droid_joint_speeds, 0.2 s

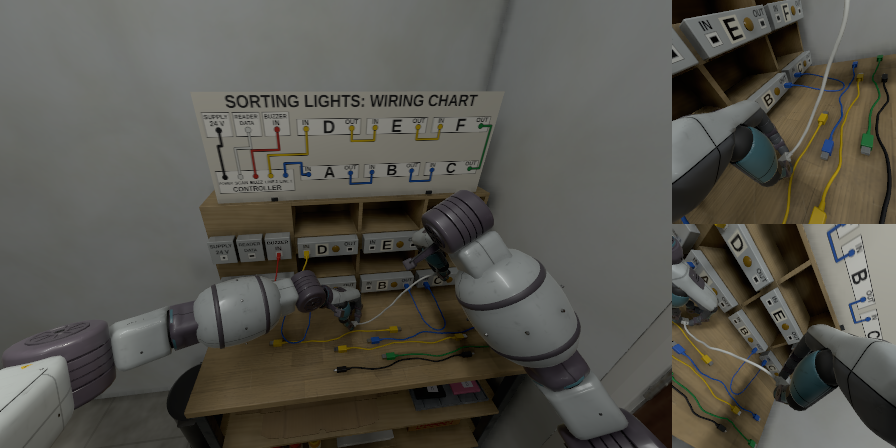R joints 51 30 -23 125 13 -114 5, 647 -261 296, 9 -46 -88, 98 19 0, 4, tips 22 40 153, 25 72 155, 9 56 78. L joints 74 33 -83 93 54 -40 34, 709 -59 29, -5 -23 -97, -80 59 -9, 1, tips 21 -42 153, 24 -73 154, 9 -53 89. Torso joints 540. Base. Head 0 29. Camera 156 0 695, 88 0 -48, 0 -100 0

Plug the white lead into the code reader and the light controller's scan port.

[0.00, 0.00, 0.00, 0.00, 0.00, 0.00, 0.00, 1.00, 0.000, 0.000, 0.000, 0.000, 0.000, 0.000, 0.000, 0.000, 0.000, 0.00, 0.00, 0.00, 0.00, 0.00, 0.00, 0.00, 1.00, 0.000, 0.000, 0.000, 0.000, 0.000, 0.000, 0.000, -0.002, -0.017, 0.000, 0.000, 0.000, 0.00, 0.00, 0.00]
